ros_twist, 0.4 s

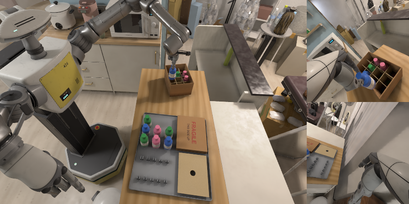R 474 -407 431, 0 0 -100, 98 -20 0, 71, tips 9 -10 133, 17 108 136, 6 47 81, -11 43 72. L 611 373 242, 0 -1 -100, 13 -99 1, 10, tips 15 -31 134, 16 -67 136, 8 -48 68, -11 -46 61. Base. Camera 737 -447 900, -19 59 -78, 95 30 0

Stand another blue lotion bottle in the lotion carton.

right_twist: {linear: {x: 0.000, y: 0.001, z: 0.000}, angular: {x: 0.00, y: 0.00, z: 0.00}}
right_gripper: {position: 0.072}
right_thumb: {thumb_x: 0.000, thumb_y: 0.000, thumb_z: 0.000}
right_index: {index_x: 0.000, index_y: 0.000, index_z: 0.000}
right_middle: {middle_x: 0.000, middle_y: 0.000, middle_z: 0.000}
right_ring: {ring_x: 0.000, ring_y: 0.000, ring_z: 0.000}
left_twist: {linear: {x: 0.001, y: 0.051, z: -0.001}, angular: {x: 0.00, y: 0.00, z: 0.00}}
left_gripper: {position: 0.000}
left_thumb: {thumb_x: 0.000, thumb_y: 0.000, thumb_z: 0.000}
left_index: {index_x: 0.000, index_y: 0.000, index_z: 0.000}
left_middle: {middle_x: 0.000, middle_y: 0.000, middle_z: 0.000}
left_ring: {ring_x: 0.000, ring_y: 0.000, ring_z: 0.000}
cmd_vel: {linear: {x: 0.000, y: 0.000}, angular: {z: 0.000}}
